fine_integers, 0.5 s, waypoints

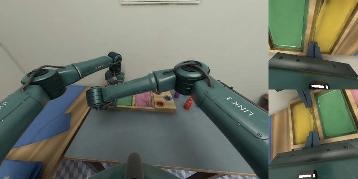R 484 139 34, 67 5 -74, -7 -99 -13, 2. L 609 129 31, 5 12 -99, 8 99 12, 2. Base. Head 0 37. Camera 116 0 396, 80 0 -60, 0 -100 0
48356,13874,3423,-28433,1762,-10860,208,60877,12901,3136,1324,30894,1825,216,0,0,0,2,6491

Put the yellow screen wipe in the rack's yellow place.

48355,13892,3441,-28437,1757,-10864,1708,60890,12925,3138,1318,30944,1824,1716,0,-4,0,2,6500
